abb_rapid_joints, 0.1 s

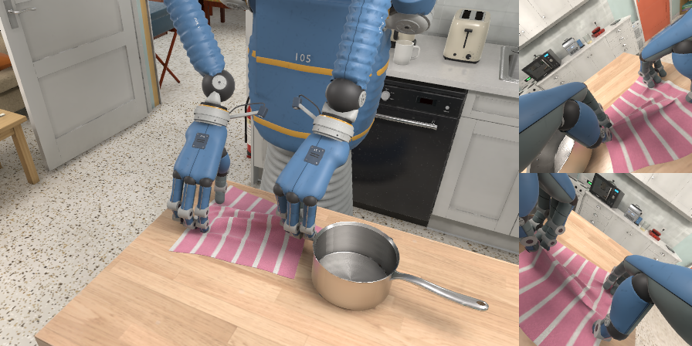R joints 121 5 35 105 -122 -36 115, 695 -26 25, 0 0 -100, 99 10 0, 88, tips 27 18 198, 37 134 199, 7 129 199, -22 130 194. L joints 136 -2 4 113 -6 13 2, 693 205 64, -1 -1 -100, -99 13 1, 0, tips 26 -62 198, 36 -84 201, 8 -81 198, -22 -81 194. Torso joints 329. Camera 1427 462 737, -74 -36 -57, -43 90 1
T_ROB_R: MoveAbsJ [121.5,4.6,34.6,104.7,-121.6,-36.3,114.7], vmax, fine, tool0;
T_ROB_R: g_MoveTo 87.7;
T_ROB_R: Set_thumb [26.5,18.3,197.7];
T_ROB_R: Set_index [37.3,134.4,199.4];
T_ROB_R: Set_middle [7.3,129.4,199.0];
T_ROB_R: Set_ring [-22.1,130.1,193.7];
T_ROB_L: MoveAbsJ [136.4,-1.6,3.9,112.8,-5.7,13.1,1.8], vmax, fine, tool0;
T_ROB_L: g_MoveTo 0.0;
T_ROB_L: Set_thumb [25.6,-62.3,198.4];
T_ROB_L: Set_index [36.5,-84.2,200.7];
T_ROB_L: Set_middle [7.6,-80.8,198.5];
T_ROB_L: Set_ring [-21.8,-81.0,193.9];
Set_torso [329.1];

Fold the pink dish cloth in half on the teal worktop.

T_ROB_R: MoveAbsJ [121.3,4.4,34.3,104.3,-120.7,-35.7,114.0], vmax, fine, tool0;
T_ROB_R: g_MoveTo 86.8;
T_ROB_R: Set_thumb [26.6,19.0,197.7];
T_ROB_R: Set_index [37.3,132.2,199.7];
T_ROB_R: Set_middle [7.3,132.0,200.1];
T_ROB_R: Set_ring [-22.1,131.2,193.7];
T_ROB_L: Set_thumb [30.1,-96.6,184.6];
T_ROB_L: Set_index [35.5,-62.2,191.7];
T_ROB_L: Set_middle [8.0,-74.1,195.2];
T_ROB_L: Set_ring [-21.8,-81.7,193.9];
